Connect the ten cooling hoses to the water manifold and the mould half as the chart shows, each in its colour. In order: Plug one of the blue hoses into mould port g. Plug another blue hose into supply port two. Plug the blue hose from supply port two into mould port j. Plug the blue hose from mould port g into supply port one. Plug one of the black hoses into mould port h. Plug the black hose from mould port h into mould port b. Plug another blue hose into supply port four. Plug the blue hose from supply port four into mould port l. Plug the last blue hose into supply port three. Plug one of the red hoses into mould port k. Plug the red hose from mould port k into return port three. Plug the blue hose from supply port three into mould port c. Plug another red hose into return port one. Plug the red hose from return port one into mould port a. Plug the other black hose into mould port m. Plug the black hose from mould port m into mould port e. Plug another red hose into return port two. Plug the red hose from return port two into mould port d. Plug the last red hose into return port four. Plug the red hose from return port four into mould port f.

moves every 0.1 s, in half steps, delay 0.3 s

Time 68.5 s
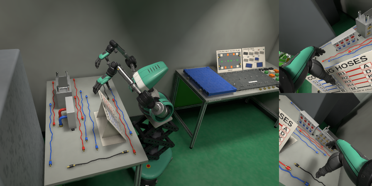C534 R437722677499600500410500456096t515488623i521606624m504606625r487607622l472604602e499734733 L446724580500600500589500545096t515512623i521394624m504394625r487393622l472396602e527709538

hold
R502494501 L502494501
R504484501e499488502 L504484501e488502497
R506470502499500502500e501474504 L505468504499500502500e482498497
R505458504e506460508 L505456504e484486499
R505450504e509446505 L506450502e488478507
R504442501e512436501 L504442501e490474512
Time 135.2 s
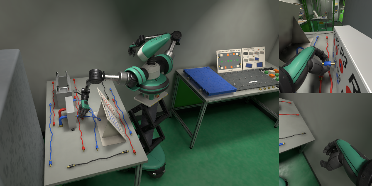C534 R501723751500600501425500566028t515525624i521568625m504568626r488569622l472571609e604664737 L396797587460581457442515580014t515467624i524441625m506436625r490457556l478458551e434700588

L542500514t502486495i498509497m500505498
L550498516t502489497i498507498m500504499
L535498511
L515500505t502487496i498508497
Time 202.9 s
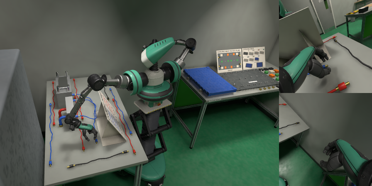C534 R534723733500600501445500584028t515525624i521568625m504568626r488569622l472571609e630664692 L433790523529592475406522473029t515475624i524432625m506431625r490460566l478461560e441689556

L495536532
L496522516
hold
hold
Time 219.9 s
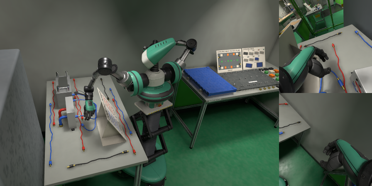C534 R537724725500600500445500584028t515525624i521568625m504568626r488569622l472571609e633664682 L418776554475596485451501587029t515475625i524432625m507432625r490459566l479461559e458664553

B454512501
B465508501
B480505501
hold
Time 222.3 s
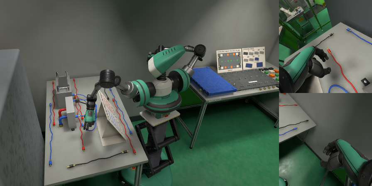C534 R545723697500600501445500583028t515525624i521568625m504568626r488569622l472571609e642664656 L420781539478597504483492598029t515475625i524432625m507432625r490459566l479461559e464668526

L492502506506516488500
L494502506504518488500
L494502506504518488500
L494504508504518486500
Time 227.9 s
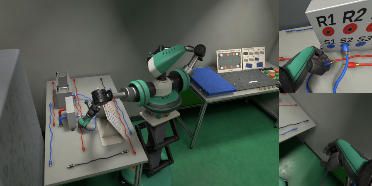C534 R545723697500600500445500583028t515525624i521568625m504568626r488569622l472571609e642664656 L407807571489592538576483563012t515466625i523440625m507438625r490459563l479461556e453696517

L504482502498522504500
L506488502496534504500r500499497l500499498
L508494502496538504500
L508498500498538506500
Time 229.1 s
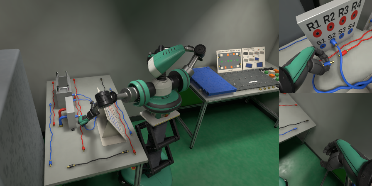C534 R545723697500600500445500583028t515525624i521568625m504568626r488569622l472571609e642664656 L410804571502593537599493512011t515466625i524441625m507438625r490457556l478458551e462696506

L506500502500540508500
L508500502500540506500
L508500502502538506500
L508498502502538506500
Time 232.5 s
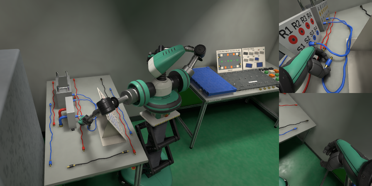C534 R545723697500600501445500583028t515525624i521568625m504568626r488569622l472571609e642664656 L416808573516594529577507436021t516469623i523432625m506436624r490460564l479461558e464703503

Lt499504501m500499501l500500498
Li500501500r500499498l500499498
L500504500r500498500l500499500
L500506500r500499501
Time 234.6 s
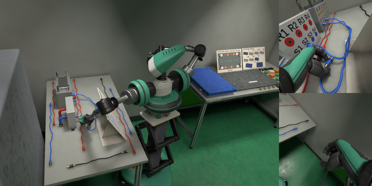C534 R545723697500600501445500583028t515525624i521568625m504568626r488569622l472571609e642664656 L416808576515594529577508436025t515472624i523432625m506433625r490460564l478461558e463703504

Lt501483495i499509498m500509497
Lt501491497m500503499r500500497l500500498
Lt501494498r500500497l500500498
Lt501493498m500502499l500500498
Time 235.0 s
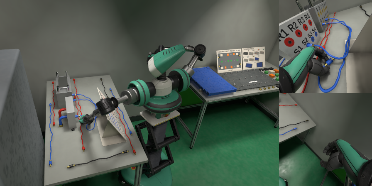C534 R545723697500600500445500583028t515525624i521568625m504568626r488569622l472571609e642664656 L416808576515594529577508436011t515464623i523435625m506442623r490460562l479460556e463703503

Lr500499497l500499498
Lt501490497i499509498m500503499l500499498
Lt501493498i499506498m500502499r500500499l500500499
Lt500499500i500501500m500501500r500501501l500501501
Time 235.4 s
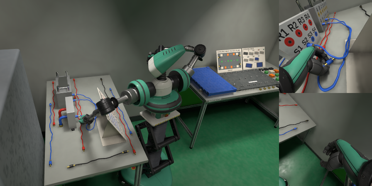C534 R545723697500600501445500583028t515525624i521568625m504568626r488569622l472571609e642664656 L416808576515594530577508436011t515464623i523435625m506442623r490460559l479460554e463703503

Lt500501500i500499500m500499500
Lt500502500i500498500m500498500
Li500498500m500497500
Lm500498500
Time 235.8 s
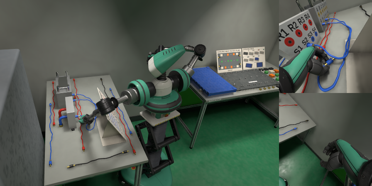C534 R545723697500600501445500583028t515525624i521568625m504568626r488569622l472571609e642664656 L416808576515594529577508436012t515465623i524435625m506442624r490460559l478460554e463703503

L500500502t500501500
L504500504
L506500508t500501500
L508500510t500501500
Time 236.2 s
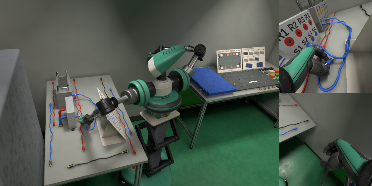C534 R545723697500600501445500583028t515525624i521568625m504568626r488569622l472571609e642664656 L416808576515594529577507436015t515466623i524433625m506440623r490460559l478460554e463703503

L506500510
Lt500501500
hold
hold
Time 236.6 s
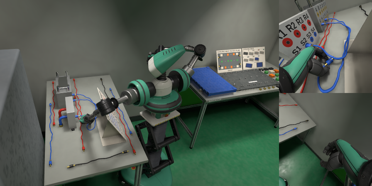C534 R545723697500600501445500583028t515525624i521568625m504568626r488569622l472571609e642664656 L418808578515594529577508436016t515467623i524433625m506439623r490460559l478460554e463704503

Lt500504502i500502500m500498502r500500507l501501506
Lt500500502i500505500m500501502
Lm500502502
Li500501500m500503501
Lt500502500m500505500
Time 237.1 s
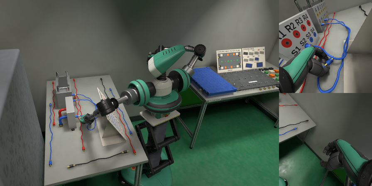C534 R545723697500600501445500583028t515525624i521568625m504568626r488569622l472571609e642664656 L417808578515594530577508436017t515468623i524433625m506439624r490460563l479461557e463704503

Lm500505500
Lm500505500
Lm500505500
L502504498m500505500
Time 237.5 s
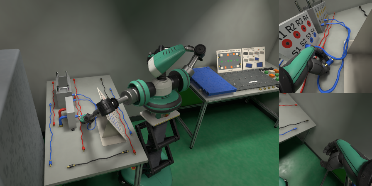C534 R545723697500600500445500583028t515525624i521568625m504568626r488569622l472571609e642664656 L417808578515594530577508436015t515468625i524435626m506443625r490460566l479461560e463704503

Lm500505500
Lm500505500
Lt500493498i500503499m499502498
Lt501486496i499507498m499505497r500499498l500500498
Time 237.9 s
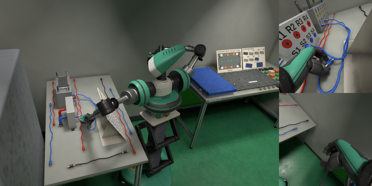C534 R545723697500600500445500583028t515525624i521568625m504568626r488569622l472571609e642664656 L417808578515594530577508436015t515470625i524435626m507447625r490460566l479461560e463704503

Lt501479493i499510497m499508495r500500497
Lt501481494m499509496l501500497
Lr500500497l501499497
Lr500500497
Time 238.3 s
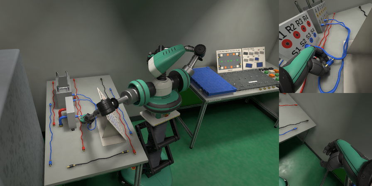C534 R545723697500600500445500583028t515525624i521568625m504568626r488569622l472571609e642664656 L418808579515594530577508436011t516468624i523438625m507447625r490459565l479461559e463704503

Lr500500497l500500498
Lr500500497l500500498
hold
Lr500499497l500499498
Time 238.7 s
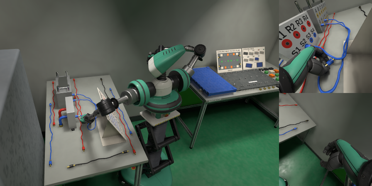C534 R545723697500600500445500583028t515525624i521568625m504568626r488569622l472571609e642664656 L418808579515594530577508436009t515467624i524438625m506447625r491460560l479460554e463704503

hold
L496490486498498498500
L491474472498496498500r499499499l500499498
L489458458498488494500t501484495
L493452446496476490500t501488497i499505499m499507497r499499499
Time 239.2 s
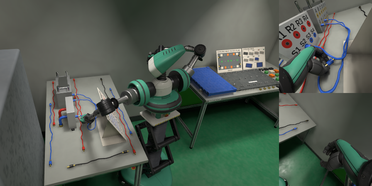C534 R545723697500600500445500583028t515525624i521568625m504568626r488569622l472571609e642664656 L418807577515594529577507437009t515467624i524438625m506447625r491459557l479460552e463703503

L499456440494468486500r500499499
L501460440494466486500t501486495m499508496
L501464440494466484500t501484494i499507498m500509495
L499464440494464484500t501482494i499508498m500510495r500499500
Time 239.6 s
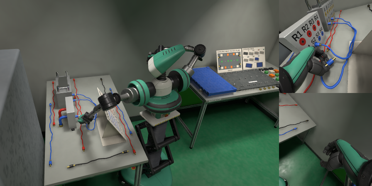C534 R545723697500600501445500583028t515525624i521568625m504568626r488569622l472571609e642664656 L416799567517594529586501449010t515467624i524438625m506447626r490458556l478459551e468690503

L499464440496464484500i499508497
L501464440498464484500
L503466440498464484500
L501468444498464486500
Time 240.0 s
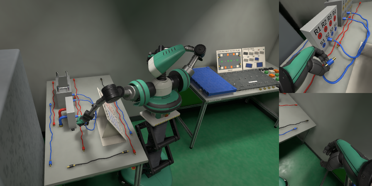C534 R545723697500600501445500583028t515525624i521568625m504568626r488569622l472571609e642664656 L416791555519594530595489472009t516467624i524438625m507447626r490457556l478459551e472677508

L499476460498464490500
L496486476496464496500
L496494488494464500500
L496498494492464502500
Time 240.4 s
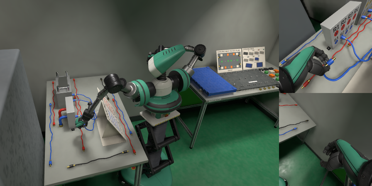C534 R545723697500600501445500583028t515525624i521568625m504568626r488569622l472571609e642664656 L416785544519592533598480498009t516467624i524439625m507447626r490457556l478459551e474666516

L496500500492466504500
L496502504492466504500e535556437
L494502506490464504500
L492500506490464504500
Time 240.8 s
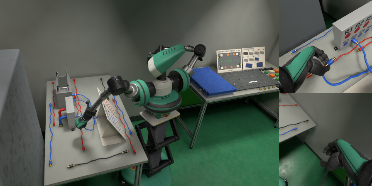C534 R545723697500600500445500583028t515525624i521568625m504568626r488569622l472571609e642664656 L414784543508594533595482527009t516467624i524439625m507447626r490457556l478459551e481670507

L492500504490464502500
L494502504490464502500
L494502506490464502500
L492500504490464500500
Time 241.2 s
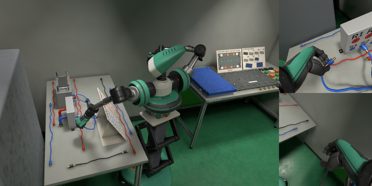C534 R545723697500600500445500583028t515525624i521568625m504568626r488569622l472571609e642664656 L413784543499596528586487549009t516467624i524439625m507447626r490457556l478459551e483679500

L492500504490464500500
L492502504490464498500
L492502506490464498500t501484495i499505499
L492502506490462498500t501483494i499506499
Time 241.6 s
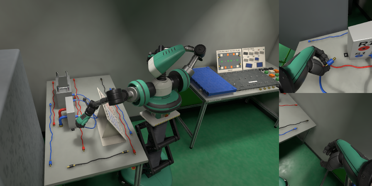C534 R545723697500600501445500583028t515525624i521568625m504568626r488569622l472571609e642664656 L411785544492598520571492570009t516467624i524439625m507447626r490457556l478459551e476683501

L492502504490462496500t501482493i499506498
L492502504490462496500t501484495i499506498
L492502506490464496500t501482494i499507498m498511494
L492502506490462494500t501484495i499506498m498510495
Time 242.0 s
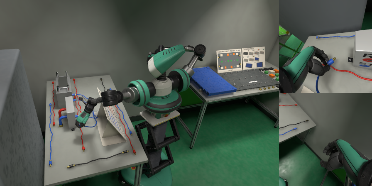C534 R545723697500600501445500583028t515525624i521568625m504568626r488569622l472571609e642664656 L409785544489599510549496587009t516466624i524439625m507447626r490457556l478459551e467689505

L492502504492462494500t501488496i499504499m499508496e464544519
L494504504492462496500t501487496
L504510504494462500500t501488496
L514516502496462504500
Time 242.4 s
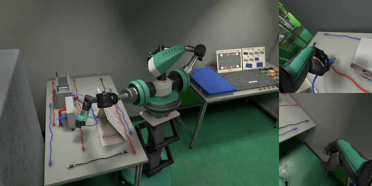C534 R545723697500600501445500583028t515525624i521568625m504568626r488569622l472571609e642664656 L407786545491600500520502598009t515467624i523438625m506447626r490457556l478459551e459696509

L524520500498462508500
L530522499498464510500
L532524501496464510500
L532526501496464510500
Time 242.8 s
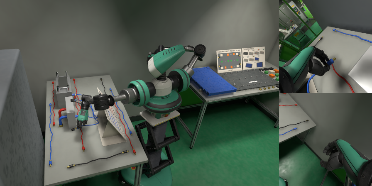C534 R545723697500600501445500583028t515525624i521568625m504568626r488569622l472571609e642664656 L410789545489599495496504600009t515467624i523438625m506447626r490457556l478459551e455702512

L532526501496464510500
L532524501496464510500
L532524501494462510500
L532524501494462510500
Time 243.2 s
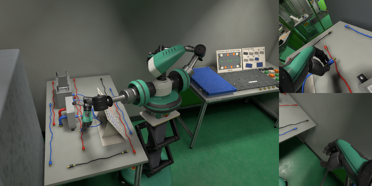C534 R545723697500600501445500583028t515525624i521568625m504568626r488569622l472571609e642664656 L416794545483598489471506595009t515467624i523439625m506447626r490457556l478459551e453705514

L532526503494464508500
L530526503494466508500
L526522502494470506500
L520516502494476504500
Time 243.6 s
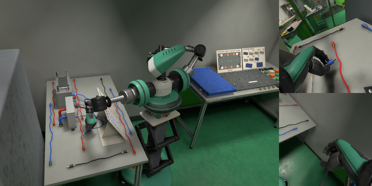C534 R545723697500600501445500583028t515525624i521568625m504568626r488569622l472571609e642664656 L423799545480596480446506584009t516466624i523439625m506447626r490457556l478459551e450709517

L514516502496486502500
L508520502
L504522502
L504522504
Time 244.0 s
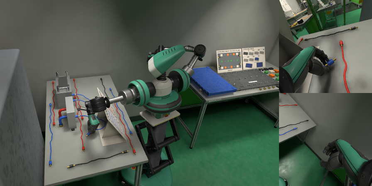C534 R545723697500600501445500583028t515525624i521568625m504568626r488569622l472571609e642664656 L427803545480594473432507573009t516466624i523439625m506447626r490457556l478459551e449712519

L502516502
hold
L500502500502500500500
Lt500487496m499510495
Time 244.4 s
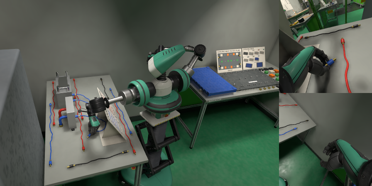C534 R545723697500600501445500583028t515525624i521568625m504568626r488569622l472571609e642664656 L428807545480594472432507573009t516466624i523439625m506447626r490457556l478459551e448715520

Lt500485495i500505498m499511494
Lt500486496i500504499m499510495
Lt500494499i500502500m500504498
Lt500501500i499499500m501500500
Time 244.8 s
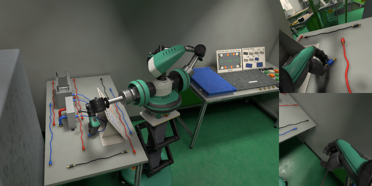C534 R545723697500600501445500583028t515525624i521568625m504568626r488569622l472571609e642664656 L428807545480594473432507573009t515466624i523439625m506447626r490457556l478459551e448715520

Lt500501500i499498500m500499500
Lt500501500i500497500m500498500
Lt501501499i500497500m500497500
Lt501504499i500495500m500494500
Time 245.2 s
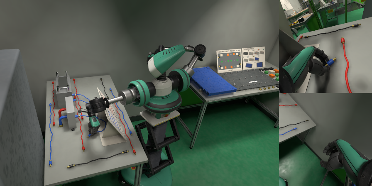C534 R545723697500600500445500583028t515525624i521568625m504568626r488569622l472571609e642664656 L428807546480594473432507573012t515469625i523438625m506446626r490457556l478459551e448715520

Lt500510499i500490500m500482499r500500503l501502502
Lt500511500i501493501m500480499r500501504l500502505
Lt500506501i501497501m500484499r500504505
Lt500500501m500497500r500502505
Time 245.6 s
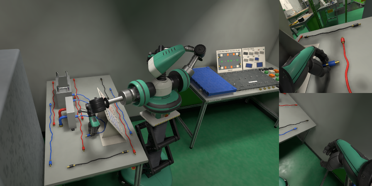C534 R545723697500600500445500583028t515525624i521568625m504568626r488569622l472571609e642664656 L428808546480594473432507573023t515473624i523432625m506438626r490457557l479459551e448715520

Lm500504501r500500504l500499503
Lr500499503l500499503
Lt500499500m500503500r500500502l501500502
Lr500500502
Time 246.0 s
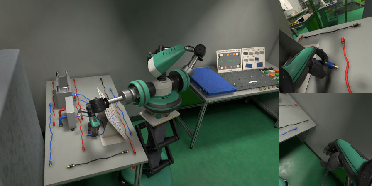C534 R545723697500600501445500583028t515525624i521568625m504568626r488569622l472571609e642664656 L428808545480594473432507573036t515478625i524429626m506426625r490459563l478460556e448715520

L500498500r500501501l501500501
L500486500l500500501
L500472500500502500500r500500501
L498472500502512498500l500501501
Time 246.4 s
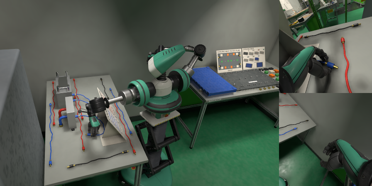C534 R545723697500600501445500583028t515525624i521568625m504568626r488569622l472571609e642664656 L428808545480594473432507573034t515477625i524429626m506429625r490459565l479460558e448715520

L496482498504524496500
L494492496504532496500
L494498496504534496500
L492502496504536494500
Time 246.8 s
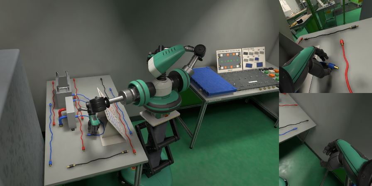C534 R545723697500600500445500583028t515525624i521568625m504568626r488569622l472571609e642664656 L427803546479595476439506579033t515477625i524429626m506429625r490459566l479461560e449711518

L492502496504536494500
L492502496504534494500
L494502498504534494500
L494512498502524496500
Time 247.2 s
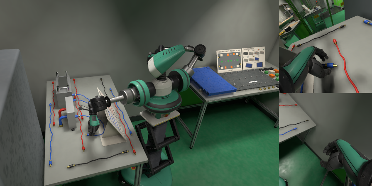C534 R545723697500600500445500583028t515525624i521568625m504568626r488569622l472571609e642664656 L426803545478596485461506592033t515477625i524429626m506429625r490459566l479461560e451709517

L498524500502512498500
L500528500500504500500
L500522500
L500512500
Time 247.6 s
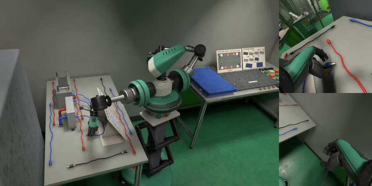C534 R545723697500600501445500583028t515525624i521568625m504568626r488569622l472571609e642664656 L425806545479597490477505597033t515477625i524429626m506429625r490459566l479461560e451708516

hold
hold
hold
L498504498t499499500i500503499m500501500
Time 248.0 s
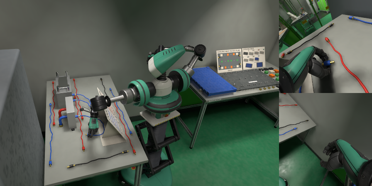C534 R546723697500600500445500583028t515525624i521568625m504568626r488569622l472571609e642664656 L425808545479597490478505597033t516477624i524429626m506429625r490459566l479461560e450709517

L500502498t499495500i500507499m500505500
Li500506500
L500502498i500504500m500505500
Lt500495500i500504500m500505500
Lt500495500i500505500m500505500
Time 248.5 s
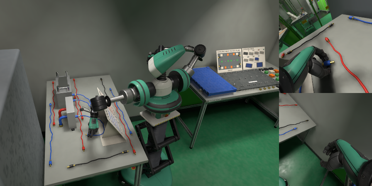C534 R545723697500600500445500583028t515525624i521568625m504568626r488569622l472571609e642664656 L425808545479597490478505597026t515474625i524435625m506433625r490459566l479461560e450709517

Lt500495500m500505500
Lt499500500i500505500m500499500
Li500505500m500499500
Lt500497499i500501500m500501500
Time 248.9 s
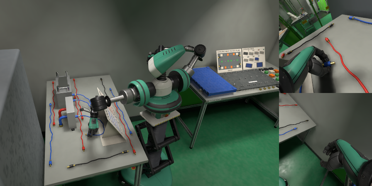C534 R545723697500600501445500583028t515525624i521568625m504568626r488569622l472571609e642664656 L425808545479597490478505597017t515470625i524440626m506437625r490459566l479461560e450709517

L500500502t500490497i499503498m500505498r500500498l500500499
Lt501483495i498506497m500509497r500500497l501500497
Lt502479493i498509496m499510496
Lt502483495i498508497m499508497r500500497l501499497
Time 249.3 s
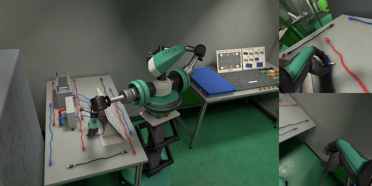C534 R545723697500600501445500583028t515525624i521568625m504568626r488569622l472571609e642664656 L425808545479597490478505597016t515469624i524441625m506437625r490459565l479461559e450709517

Lt501487497i499506498m500507498r500500497l501500497
hold
Lt501487496r500500497l500500498
L500498498l500500498
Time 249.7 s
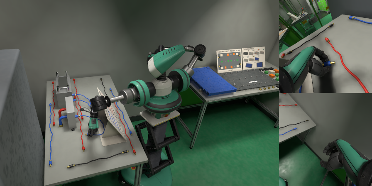C534 R545723697500600501445500583028t515525624i521568625m504568626r488569622l472571609e642664656 L425808545479597490478505597014t515468624i523441625m506438625r490460562l479461556e450709517

L496486494
L494470486r500499497l500499498e514482484
L485458468
L479452454
